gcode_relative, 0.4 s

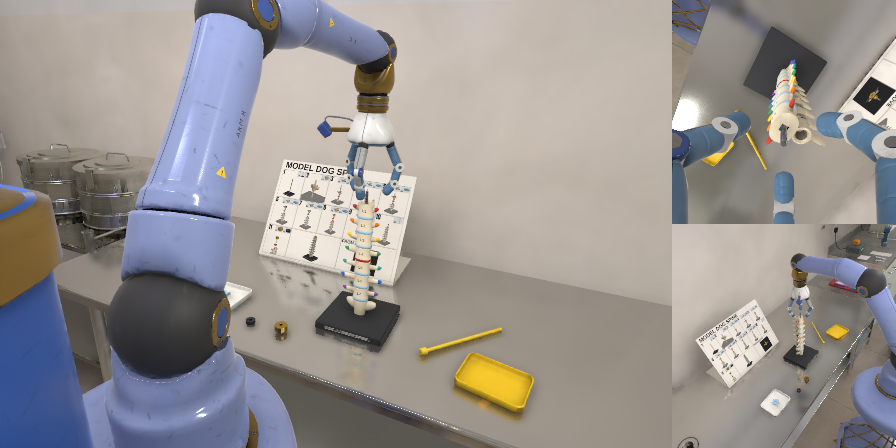R 525 -181 309, 0 0 -100, 95 -32 0, 60, tips 0 -38 147, 32 19 147, -33 19 147. Base. Camera -270 -190 525, 93 8 -35, 10 -99 4

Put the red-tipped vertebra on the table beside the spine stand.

G91 G1 X0.2 Y0.0 Z-23.5 A0.0 B0.0 C0.0 S59.6
